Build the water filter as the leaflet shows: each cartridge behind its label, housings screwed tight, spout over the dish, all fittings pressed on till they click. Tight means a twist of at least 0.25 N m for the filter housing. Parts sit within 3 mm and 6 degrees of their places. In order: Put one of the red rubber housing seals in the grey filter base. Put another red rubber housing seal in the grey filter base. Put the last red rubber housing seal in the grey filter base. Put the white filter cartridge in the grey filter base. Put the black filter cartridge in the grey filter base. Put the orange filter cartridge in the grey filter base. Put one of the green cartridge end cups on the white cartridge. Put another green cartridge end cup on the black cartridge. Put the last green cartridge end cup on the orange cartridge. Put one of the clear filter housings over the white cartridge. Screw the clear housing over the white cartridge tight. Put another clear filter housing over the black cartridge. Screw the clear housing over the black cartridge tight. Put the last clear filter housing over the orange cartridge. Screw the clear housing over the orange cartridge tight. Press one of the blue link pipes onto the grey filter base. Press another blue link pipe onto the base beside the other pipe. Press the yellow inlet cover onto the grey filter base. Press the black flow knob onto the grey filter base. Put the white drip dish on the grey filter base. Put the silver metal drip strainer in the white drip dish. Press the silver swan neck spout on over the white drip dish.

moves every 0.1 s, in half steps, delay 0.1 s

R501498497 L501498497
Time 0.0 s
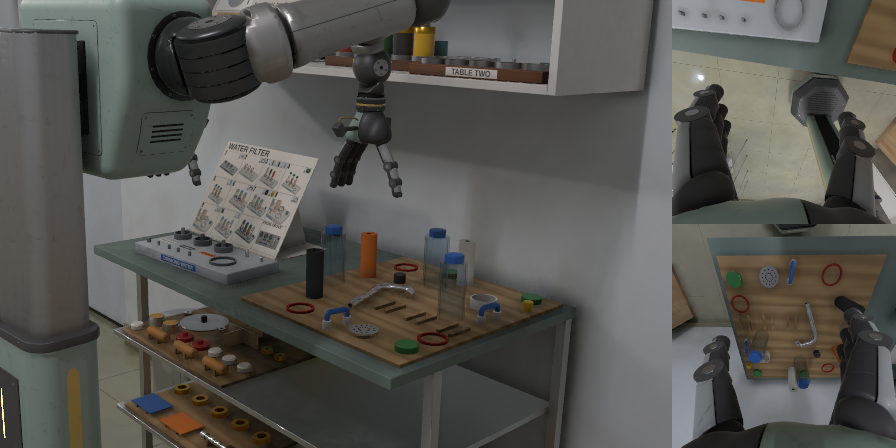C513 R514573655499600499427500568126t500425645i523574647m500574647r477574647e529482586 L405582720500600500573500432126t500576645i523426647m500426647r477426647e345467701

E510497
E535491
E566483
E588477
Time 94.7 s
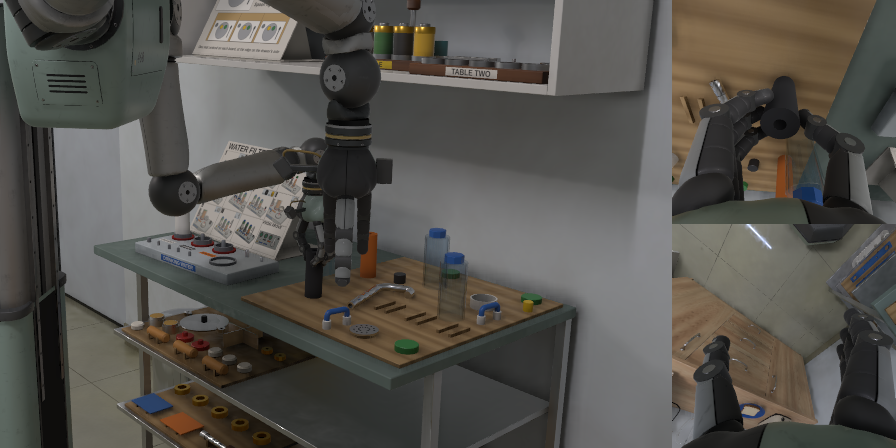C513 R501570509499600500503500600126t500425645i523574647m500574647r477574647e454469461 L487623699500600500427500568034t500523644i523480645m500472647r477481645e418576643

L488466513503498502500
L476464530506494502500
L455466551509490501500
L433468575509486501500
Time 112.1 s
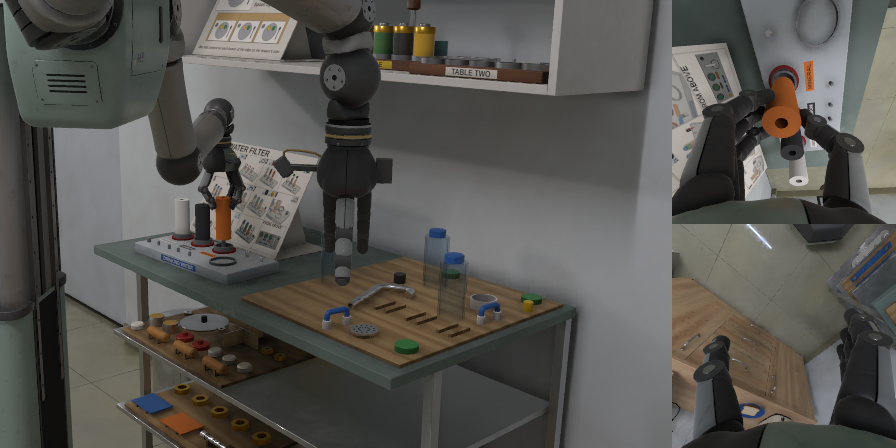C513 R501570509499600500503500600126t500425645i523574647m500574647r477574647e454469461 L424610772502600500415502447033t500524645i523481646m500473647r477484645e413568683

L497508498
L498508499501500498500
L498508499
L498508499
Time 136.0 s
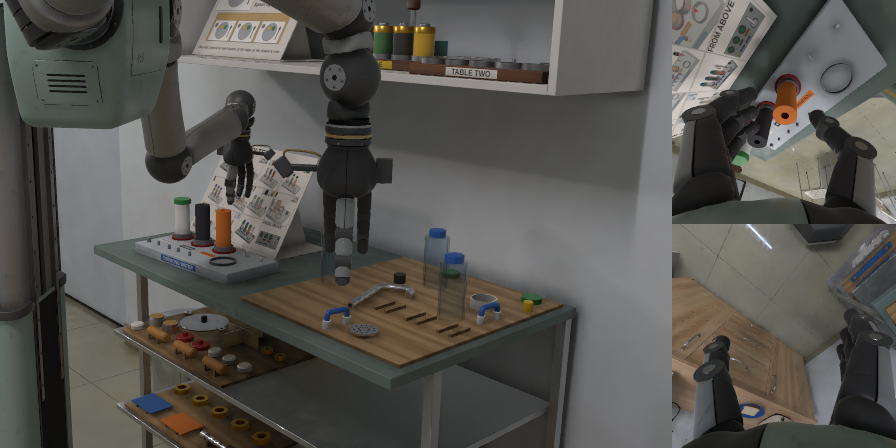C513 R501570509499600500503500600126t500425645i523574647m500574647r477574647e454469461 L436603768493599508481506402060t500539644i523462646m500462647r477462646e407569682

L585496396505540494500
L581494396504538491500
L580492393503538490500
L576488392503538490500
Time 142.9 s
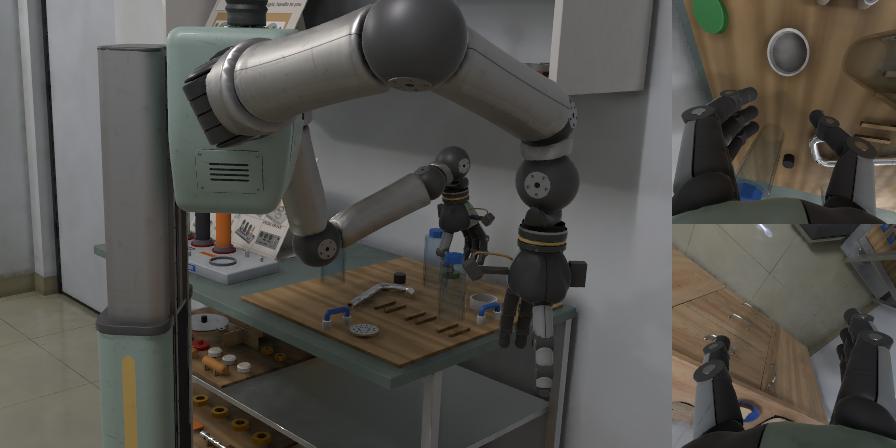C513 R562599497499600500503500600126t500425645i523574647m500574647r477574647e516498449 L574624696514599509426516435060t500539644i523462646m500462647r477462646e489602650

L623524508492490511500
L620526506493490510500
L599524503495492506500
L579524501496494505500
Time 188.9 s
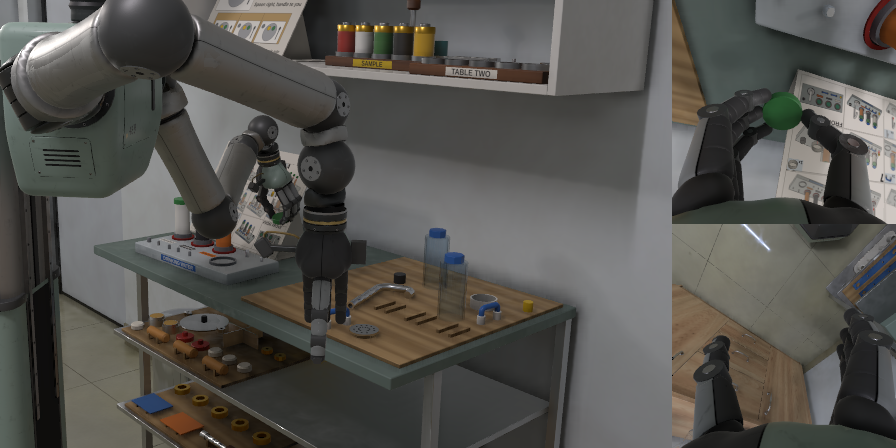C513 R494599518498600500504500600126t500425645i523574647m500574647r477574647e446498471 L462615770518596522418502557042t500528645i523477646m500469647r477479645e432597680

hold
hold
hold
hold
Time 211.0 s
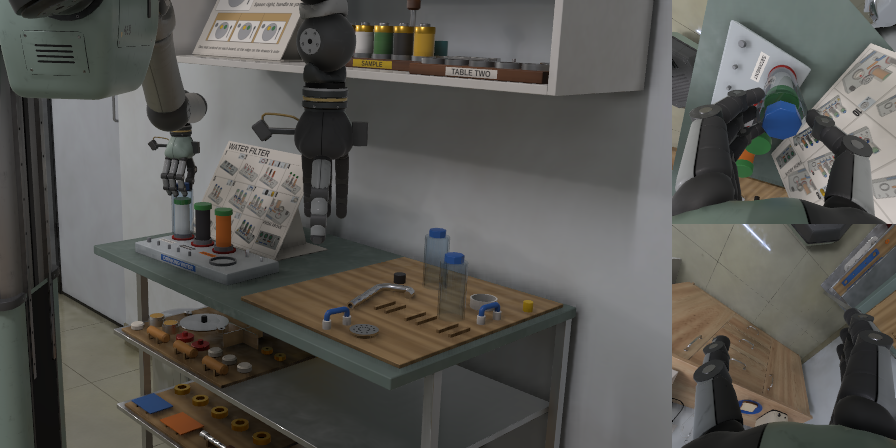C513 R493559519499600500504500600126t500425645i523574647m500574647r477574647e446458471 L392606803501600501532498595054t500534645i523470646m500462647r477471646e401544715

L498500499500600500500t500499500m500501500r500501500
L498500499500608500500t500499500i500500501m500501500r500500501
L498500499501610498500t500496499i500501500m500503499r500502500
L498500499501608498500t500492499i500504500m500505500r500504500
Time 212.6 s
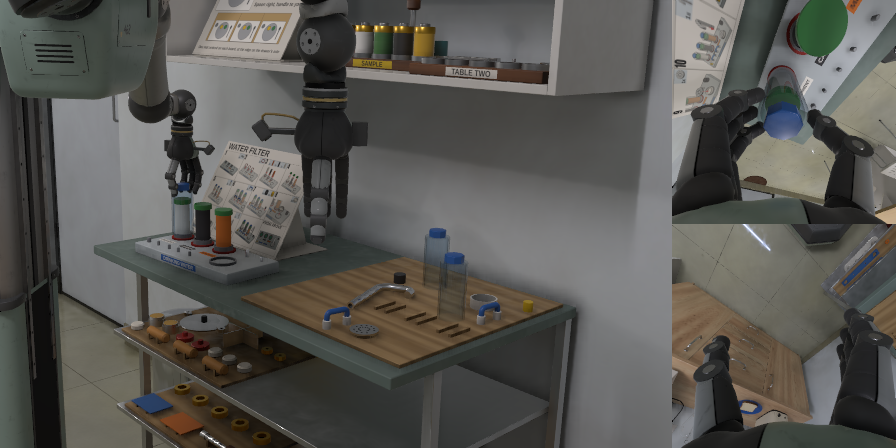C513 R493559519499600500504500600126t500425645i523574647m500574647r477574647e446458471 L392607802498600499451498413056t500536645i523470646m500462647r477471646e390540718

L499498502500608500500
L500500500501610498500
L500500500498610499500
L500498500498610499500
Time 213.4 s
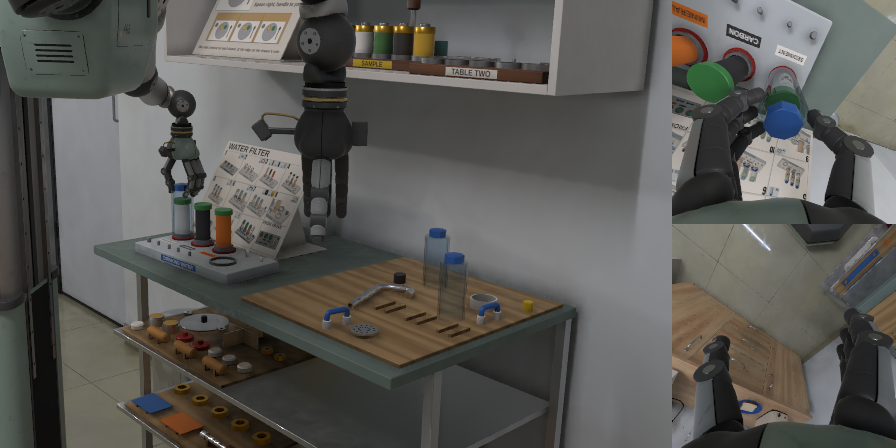C513 R493559519499600500504500600126t500425645i523574647m500574647r477574647e446458471 L392607802498600501417498556056t500536645i523470646m500462647r477471647e380526727

L501498498500612500500
L500498497500608500500r500501499
L498498499501610498500e497484510
L498498499501610498500
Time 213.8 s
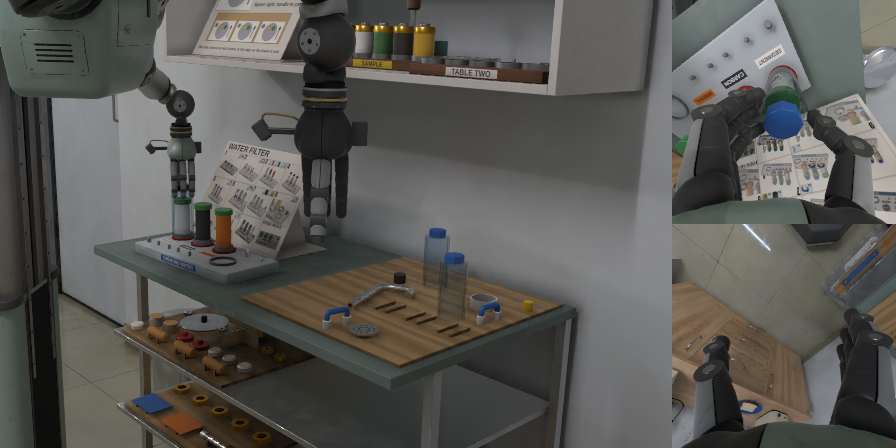C513 R493559519499600500504500600126t500425645i523574647m500574647r477574647e446458471 L392607802500600501487499599056t500536645i523470646m500462647r477471646e379521730

L500498497500608500500r500502500
L500500497500610500500t500493499i500503499m500503500r500503500
L498498499500604500500
L498498499501562498500
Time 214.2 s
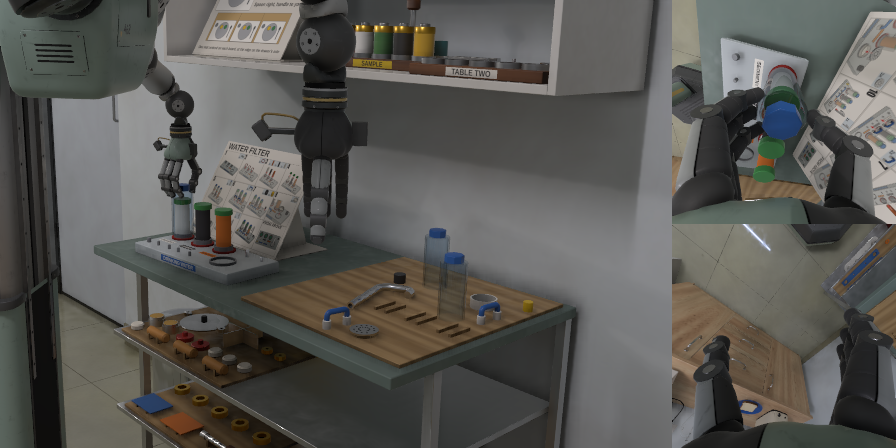C513 R493559519499600500504500600126t500425645i523574647m500574647r477574647e446458471 L392608802501600500564499577055t500535645i523470646m500462647r477470646e379516732

L498498499501520498500t500494499
L497498498500504500500
Lt500495500
Lr500503499
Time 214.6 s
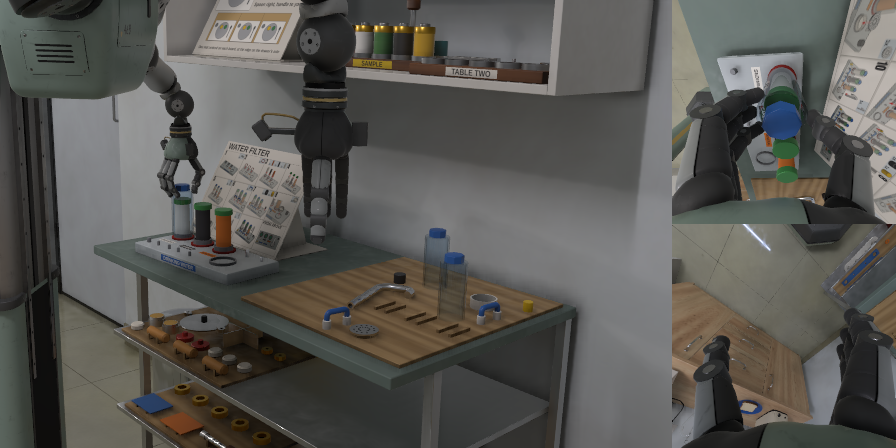C513 R493559519499600500504500600126t500425645i523574647m500574647r477574647e446458471 L392607802502600500577499564055t500534645i523470646m500461647r477470647e380514733

Lt500496500i500502500m500502500
L497498498500496500500t500499500i500501500m500501500r500501500
L497498498500494500500t500500499i500499500m500499500r500499500
L497498498500494500500t500500499
L497498498501490498500t500501500i500498500m500498500r500499500
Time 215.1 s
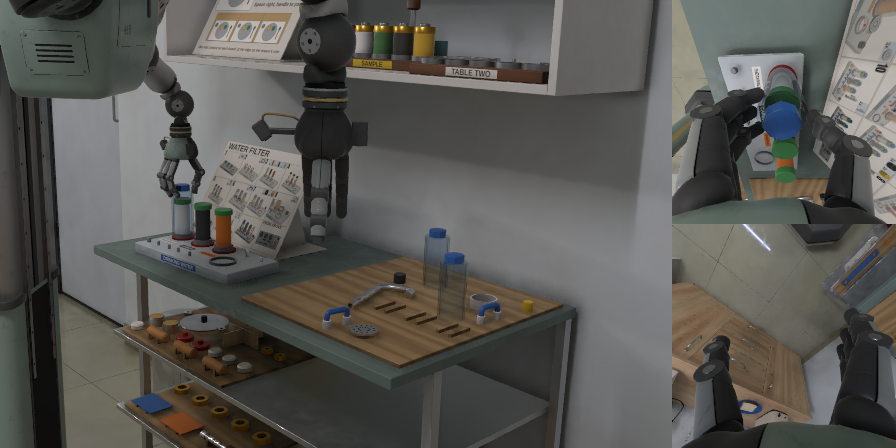C513 R493559519499600500504500600126t500425645i523574647m500574647r477574647e446458471 L392607802502600500576499565056t500535645i523470646m500461647r477470647e380514733

L497498498500474500500t500501500i500498500r500498500
L497498498500454500500t500503500i500496500m500496500r500496500e499514494
L498498499500426500500t500507500i500491500m500493500r500491500
L498498499500404500500t500509500i500489500m500492500r500488500
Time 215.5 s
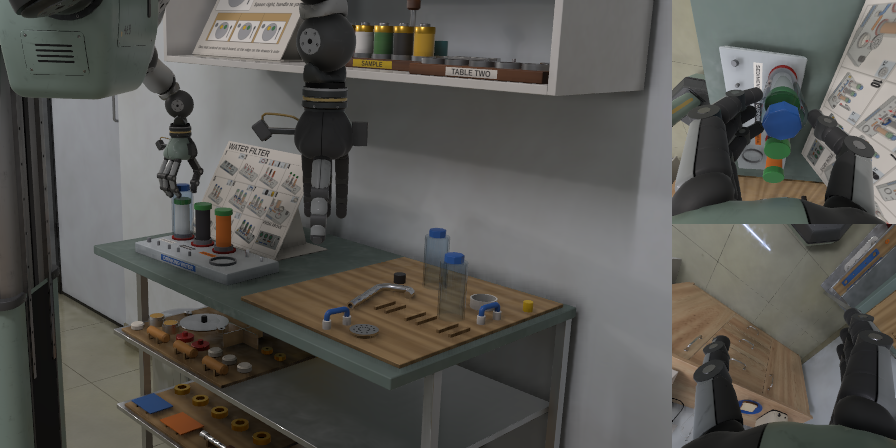C513 R493559519499600500504500600126t500425645i523574647m500574647r477574647e446458471 L392607802502600500561499579060t500537645i523467646m500459647r477468647e379516732

L498496499500392500500t500507500
L500498497500390500500m500498500e500526486
L500498497500392500500m500501500
L497498498500390500500m500502500
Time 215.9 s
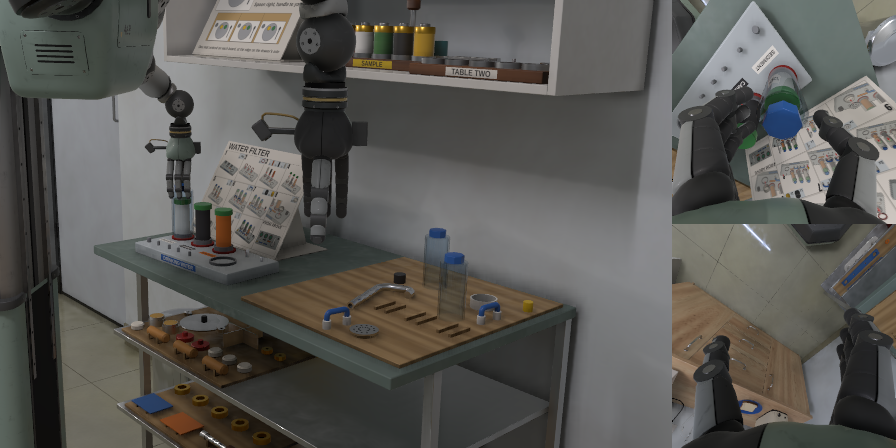C513 R493559519499600500504500600126t500425645i523574647m500574647r477574647e446458471 L392607802501600502488499599075t500545645i523457646m500452647r477457647e378520730

L497498498499388502500m500503500e511524488
L498500499499390502500m500503500
L498498499500390500500
L498498499502392501500
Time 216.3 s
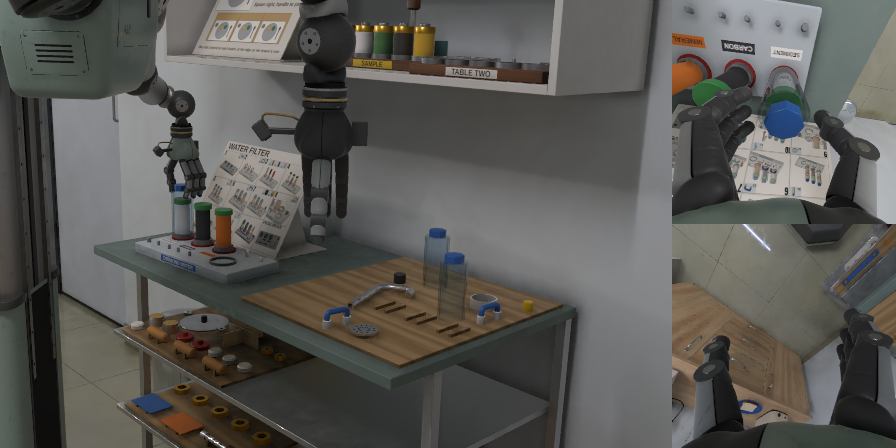C513 R493559519499600500504500600126t500425645i523574647m500574647r477574647e446458471 L392607802499600501418499557073t500545645i523457646m500455647r477456647e380525728

L498498496500392500500
L500498497500392500500e520532482
L498498499500390500500
L498498499500392500500
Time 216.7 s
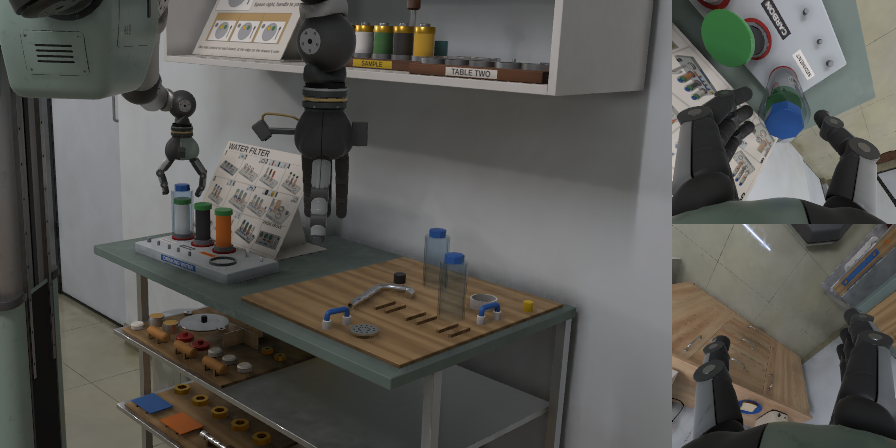C513 R493559519499600500504500600126t500425645i523574647m500574647r477574647e446458471 L392607802498600500402498479072t500545645i523457646m500456647r477456647e384531725

L497498498500390500500
L500498497502390501500
L500498497500392503500
L498498499500392500500
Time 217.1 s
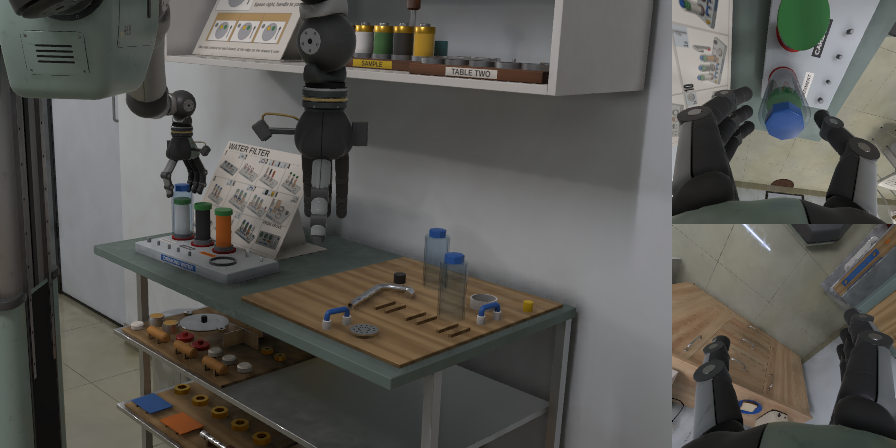C513 R493559519499600500504500600126t500425645i523574647m500574647r477574647e446458471 L392607802499600498450498413072t500545645i523457646m500456647r477456647e389538720

L498498499500394500500
L498500499500392500500
L498498499502390501500
L500498497500390503500
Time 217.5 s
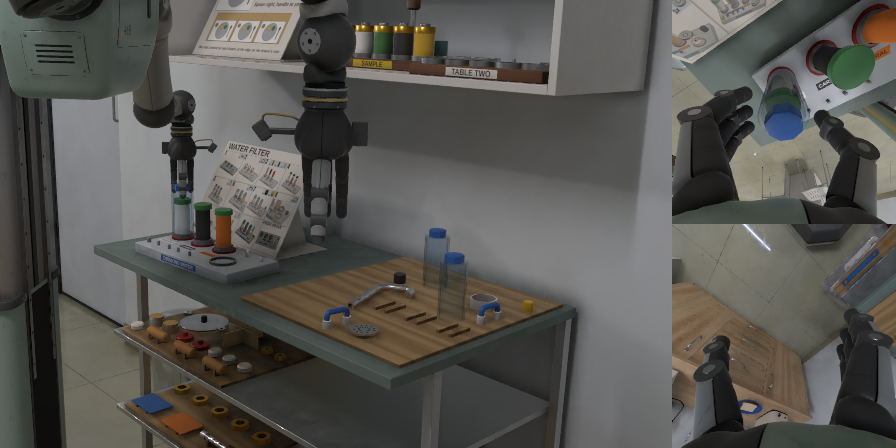C513 R493559519499600500504500600126t500425645i523574647m500574647r477574647e446458471 L392607802501600497530497405072t500545645i523457646m500456647r477456647e393543716

L498498499500390503500
L498498499502394501500
L497498498500392500500
L498498499500390500500
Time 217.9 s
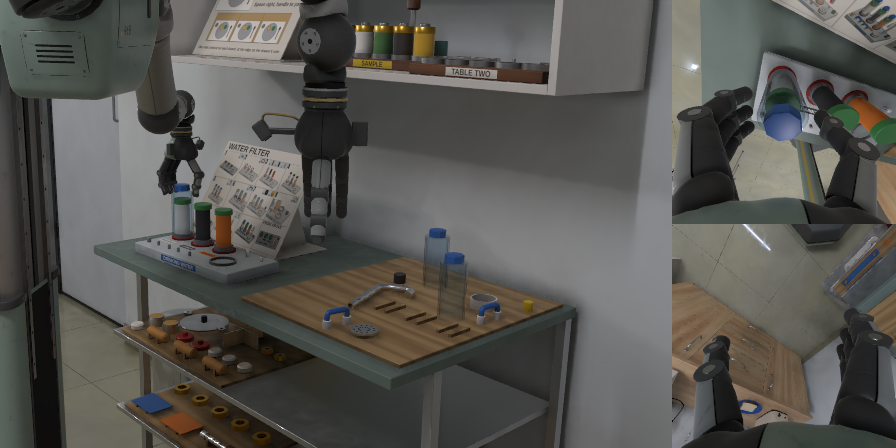C513 R493559519499600500504500600126t500425645i523574647m500574647r477574647e446458471 L393607802501600498591498458072t500545645i523457646m500456647r477456647e397545713

L497498500502392501500
L498498499502390501500
L498496499500392500500
L498496499500400500500e507496505
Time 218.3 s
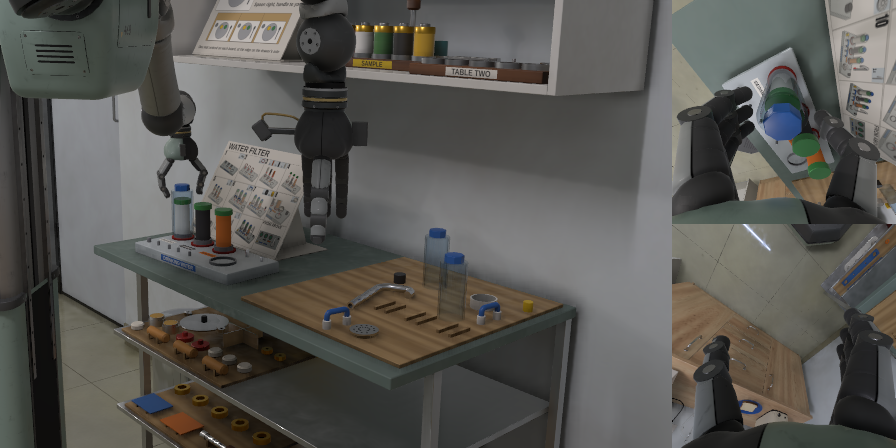C513 R493559519499600500504500600126t500425645i523574647m500574647r477574647e446458471 L393607802502600500592498539072t500545645i523457646m500456647r477456647e399546713

L498498499499438502500
L497500498499478502500
hold
hold
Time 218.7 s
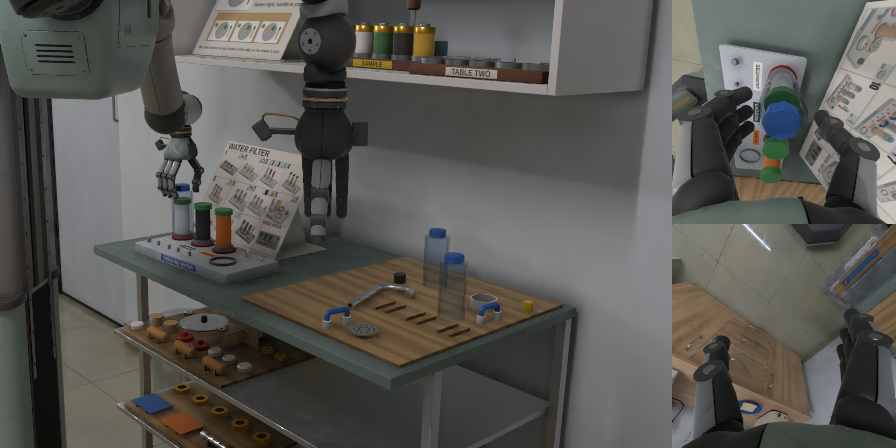C513 R493559519499600500504500600126t500425645i523574647m500574647r477574647e446458471 L393607802502600500563499578072t500545645i523457646m500456647r477456647e400545714

L500498497500504500500t500498500i500502500m500501500r500502500
L500498500500506500500t500495500i500506500m500505500r500505500
L500498500500506500500t500491500i500509500m500508500r500509500
L498498499501510498500t500490500i500505500m500511500r500505500
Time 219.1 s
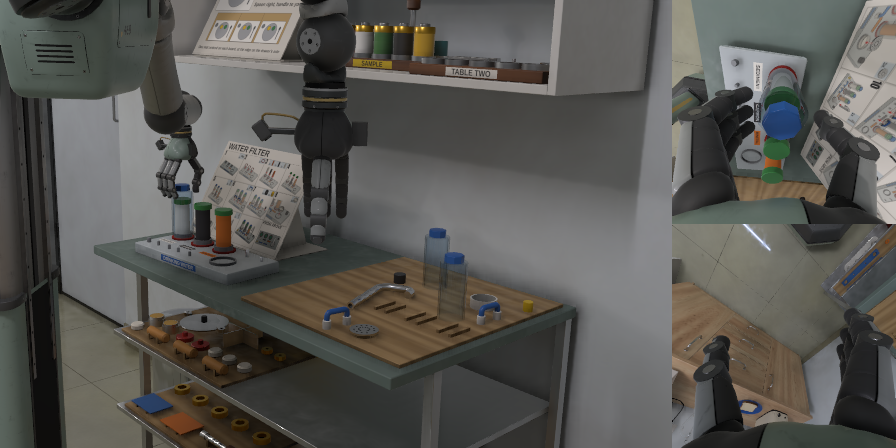C513 R493559519499600500504500600126t500425645i523574647m500574647r477574647e446458471 L393607802501600500565499576070t500544645i523458646m500457647r477458647e400545714

L498498499501526498500t500495500i500505500m500500499r500505500
L498498499500546500500t500495500i500504500r500505500
L498498499500574500500i500502500m500503499r500503500
L500498497500598500500t500488497i500506499m500509499r500506499
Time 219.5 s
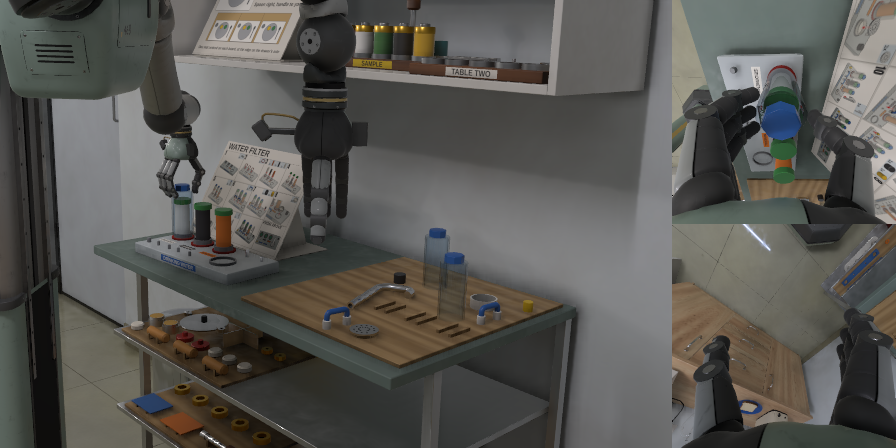C513 R493559518499600500504500600126t500425645i523574647m500574647r477574647e446458471 L393607803502600500578499562059t500537645i523465646m500460646r477464647e400545713

L498498496500608500500t500480495i500510498m500514499r500510498
L498498496501610498500t500481495i500510499m500514499
L497498498501610498500t500483496m500515499
L497498498501610498500t500487497i500505500m500512499r500505500
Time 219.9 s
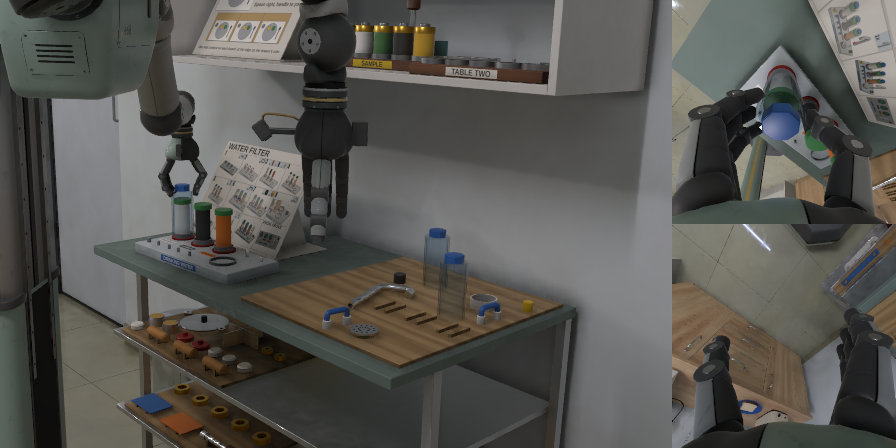C513 R493559519499600500504500600126t500425645i523574647m500574647r477574647e446458471 L393608802501600499599499489054t500533644i523469646m500461646r477469646e398546713

L497498498501608498500t500489498i500503500m500510499r500503500
L497498498501608498500t500492499i500502500m500509499r500502500e485488511
L496498499500608500500t500494499i500502500m500508500r500501500
L496498499498608499500t500495499i500501500m500507500
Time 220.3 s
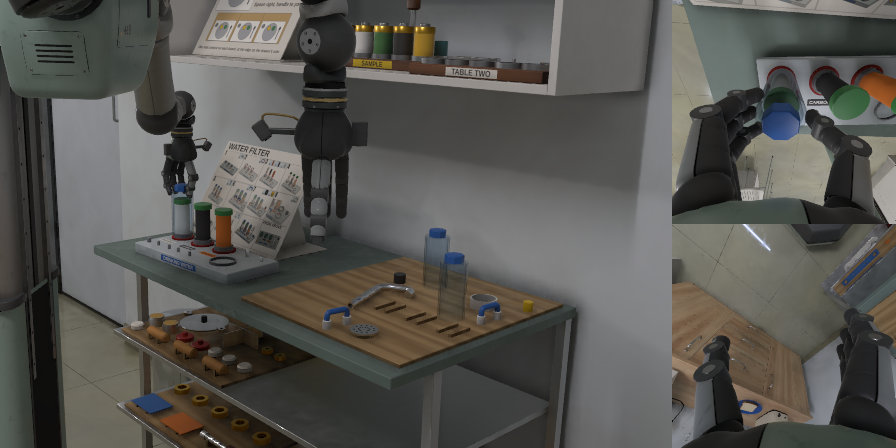C513 R493559518499600500504500600126t500425645i523574647m500574647r477574647e446458471 L393608801500600499558499419054t500533645i523469646m500461647r477469646e395545713

L496498499498608499500t500495499r500499500
L497498500500610497500t500495499i500499500m500506499
L497498500498608499500
L497498500500610500500t500494499i500500499r500501500
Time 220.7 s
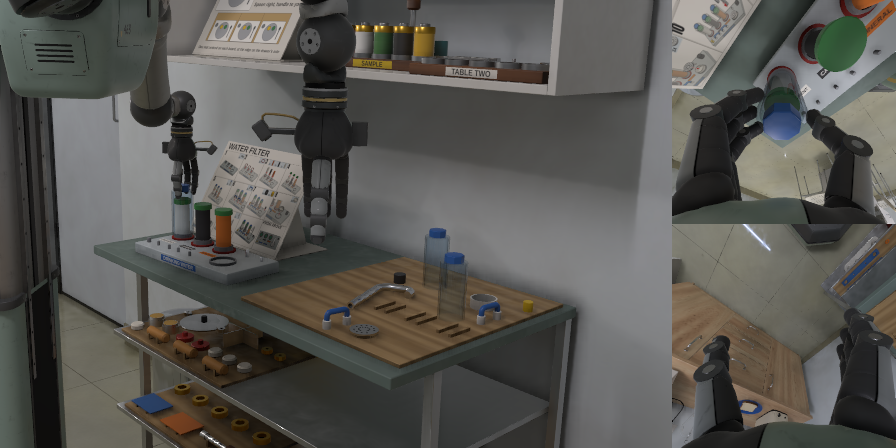C513 R493559519499600500504500600126t500425645i523574647m500574647r477574647e446458471 L392608801499600499480498402055t500535645i523469646m500462647r477469646e391541717

L497498500501608498500t500492499i500502500r500502500
L497498500500610500500t500490499i500503500m500507500r500503500
L497498500500610500500
L499498502498610499500t500491499i500502500
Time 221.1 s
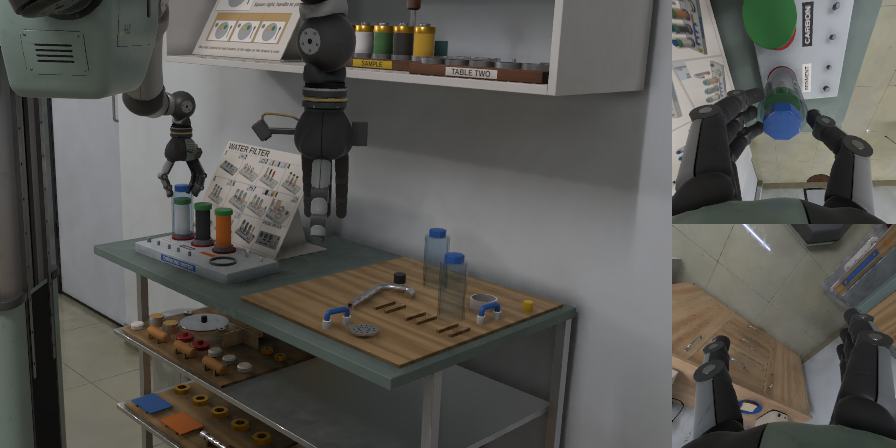C513 R493559519499600500504500600126t500425645i523574647m500574647r477574647e446458471 L392608802498600500414498449055t500535645i523470646m500462647r477470646e385535722

L499498502498610499500t500493499i500501500r500501500
L499498502500608500500t500494499i500500499m500505499r500500499
L499498502501610498500t500495499i500499500r500499500
L499498502501610498500t500496499m500504499
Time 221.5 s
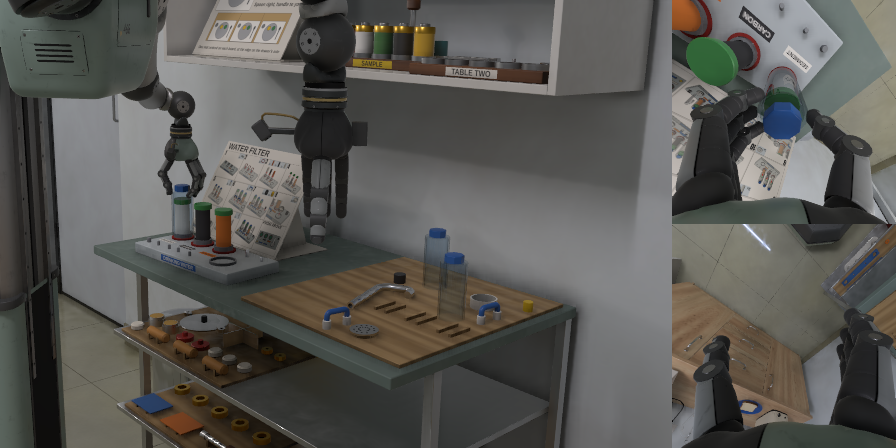C513 R493559519499600500504500600126t500425645i523574647m500574647r477574647e446458471 L391608802498600501404498529055t500535645i523470646m500462647r477470646e381527727

L500498500500610500500t500495499e495478514
L500498500500610500500t500494499i500502500m500506500r500501500
L500498500501610498500t500493499
L501498498501610498500t500492499r500502500
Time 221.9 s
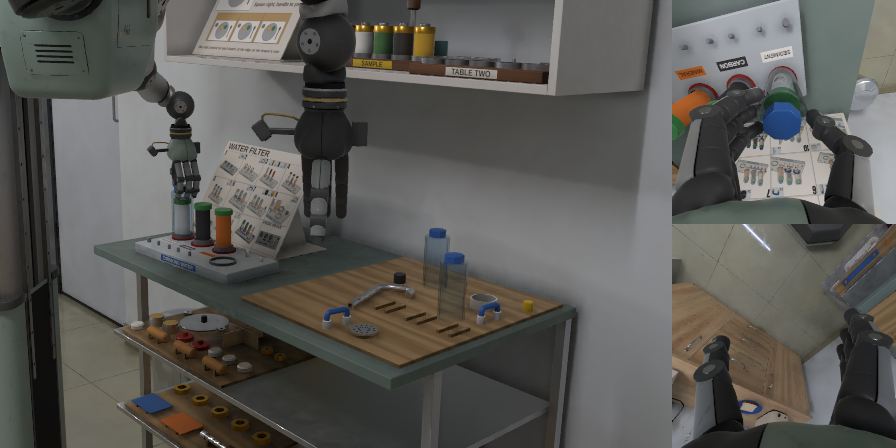C513 R493559519499600500504500600126t500425645i523574647m500574647r477574647e446458471 L391608803500600501457499590055t500535645i523469646m500462647r477469646e379522730

L501498498500610500500t500493499m500507499
L501498498500610500500r500501500e507484510
L501498498501610498500t500494499
L500498497501610498500t500495499i500501500m500506499
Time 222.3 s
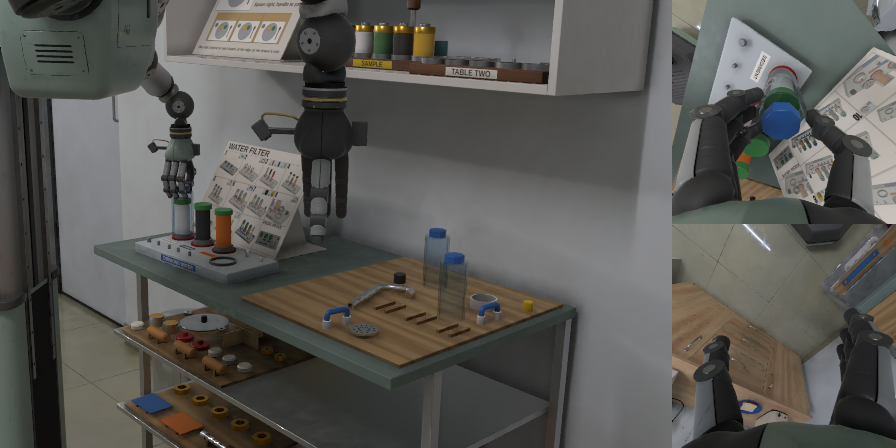C513 R493559519499600500504500600126t500425645i523574647m500574647r477574647e446458471 L392608803501600501538499592055t500534645i523469647m500461647r477469647e380517732

L500498497503610500500
L500498497501600498500t500496500r500500499
L500498497500562500500
L498498499500522500500
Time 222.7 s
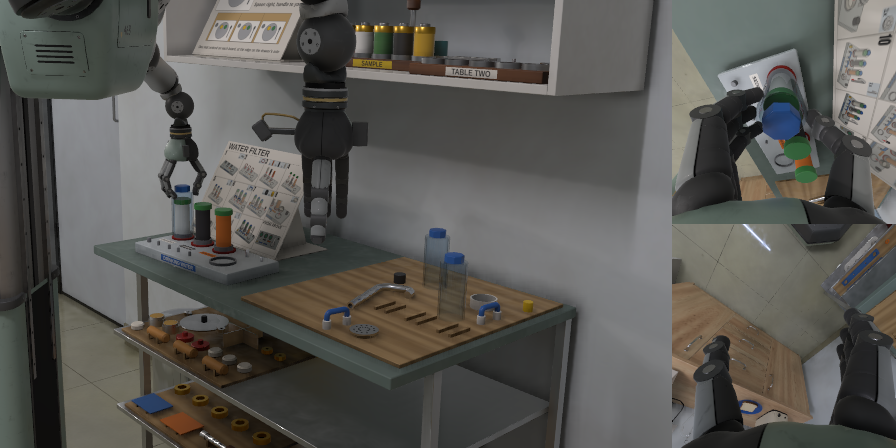C513 R493559519499600500504500600126t500425645i523574647m500574647r477574647e446458471 L392608802502600500593498536055t500534645i523469647m500461647r477469647e381513734

Lt500496499r500501500
hold
Lt500497499m500505500
L497498498500496500500t500499500i500501500m500502500r500501500
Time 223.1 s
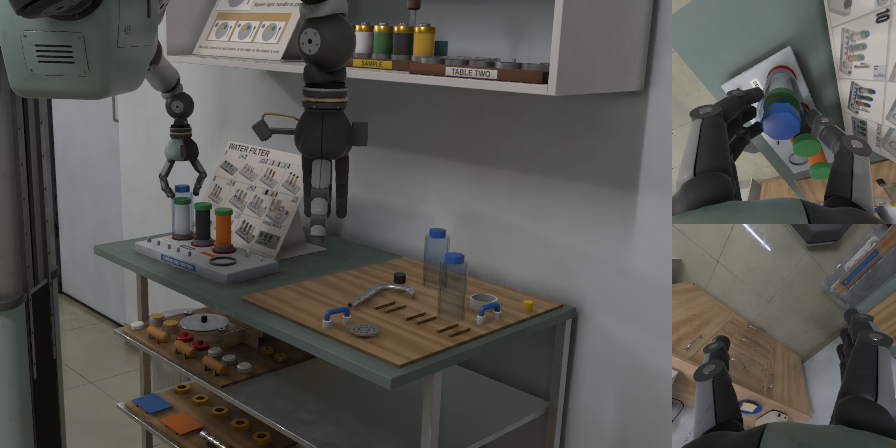C513 R493559519499600500504500600126t500425645i523574647m500574647r477574647e446458471 L392608803502600499596498527055t500534645i523469647m500461647r477469646e382512735

L497498498500494500500t500501500i500499500m500499500r500499500
L497496498500494500500
L495496497500490500500t500501500i500498500m500499500r500498500
L495498497500476500500t500501500i500498500m500499500
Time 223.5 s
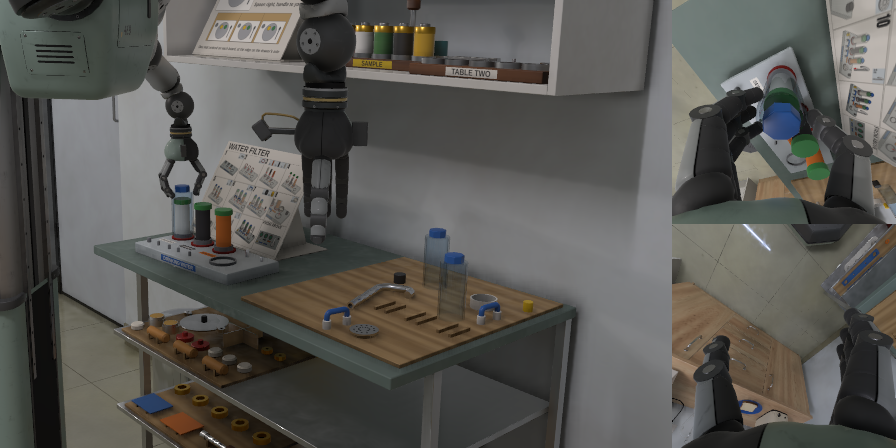C513 R493559519499600500504500600126t500425645i523574647m500574647r477574647e446458471 L392608803502600499595498531058t500536645i523468647m500460647r477468646e381512735

L495498497500456500500t500503500i500496500m500497500r500496500
L497498498500426500500t500508500i500492500m500493500r500492500
L497498498500404500500t500512499i500489500m500491500r500490500
L500498497500396500500t500509499m500494500
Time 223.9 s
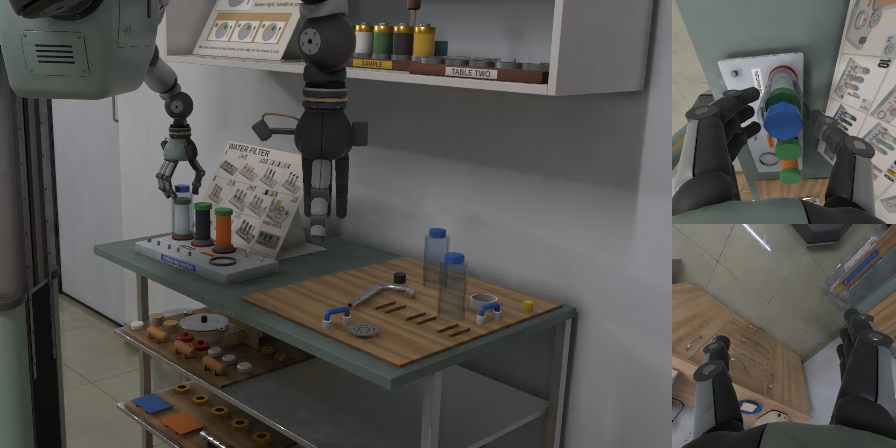C513 R493559519499600500504500600126t500425645i523574647m500574647r477574647e446458471 L392608802502600500573499568066t500540645i523463647m500456647r477463646e380514734

L500498497500392500500t500504500i500495500m500498500r500495500
L498496499500392500500m500501500
L497498498500390500500m500502500
L498498499500392500500t500499500m500503500e505526486
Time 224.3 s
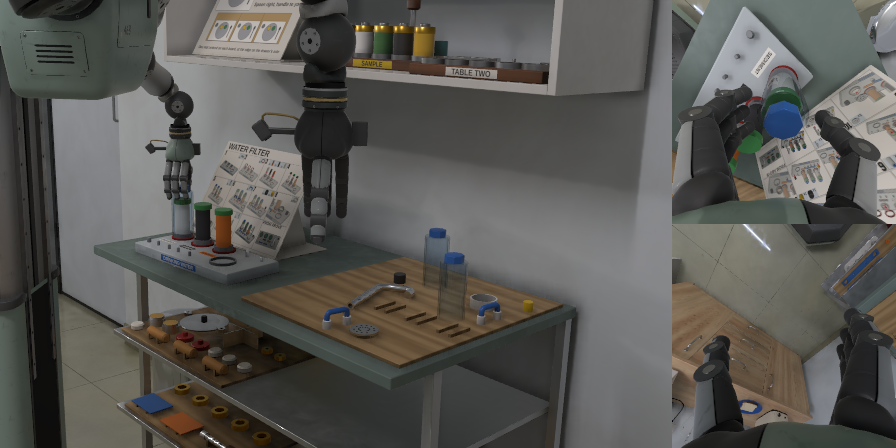C513 R493559519499600500504500600126t500425645i523574647m500574647r477574647e446458471 L392608802501600501501499600076t500546645i523456647m500452647r477457646e378517732

L500498497500392500500m500503500
L498500496500392500500
L498498499500392500500
L498498499498394499500e513520492
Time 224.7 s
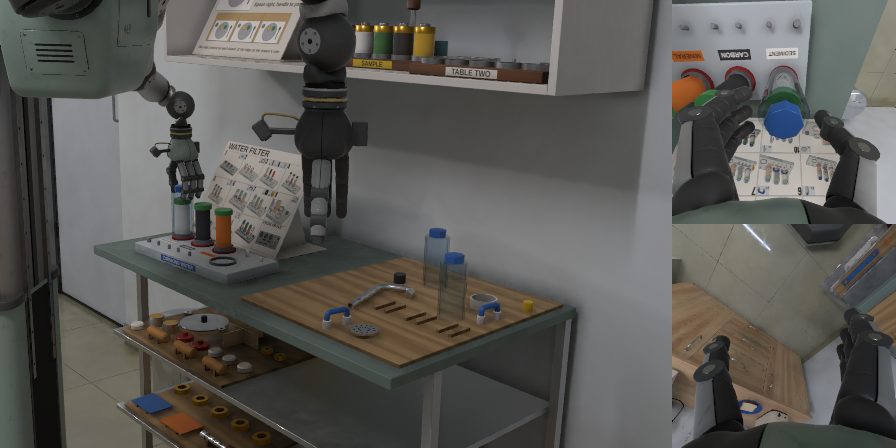C513 R493559519499600500504500600126t500425645i523574647m500574647r477574647e446458471 L392608802500600502435498576073t500546645i523456647m500455647r477456646e379522729

L498498499500394500500
L498500496500392500500
L497498498500390500500
L498496499500392500500
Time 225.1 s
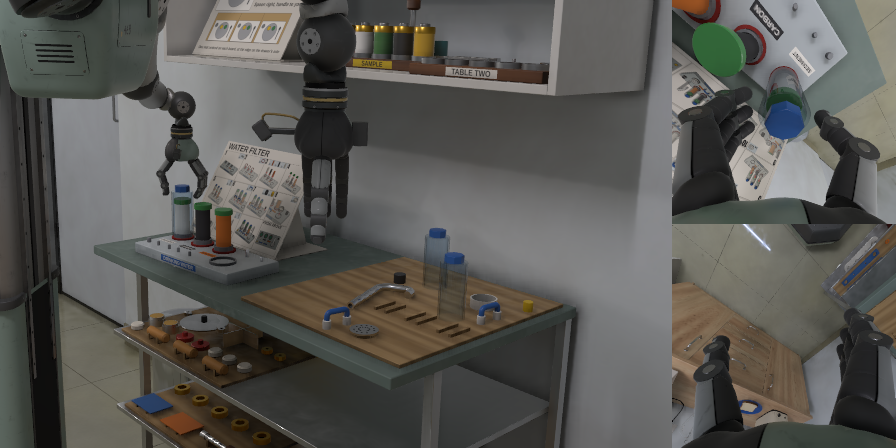C513 R493559519499600500504500600126t500425645i523574647m500574647r477574647e446458471 L392608802499600501400499495072t500546645i523456647m500455647r477456646e381527726

L500498497500392500500
L498498499500392500500e524534480
L498498499500394500500
L500500497500392500500
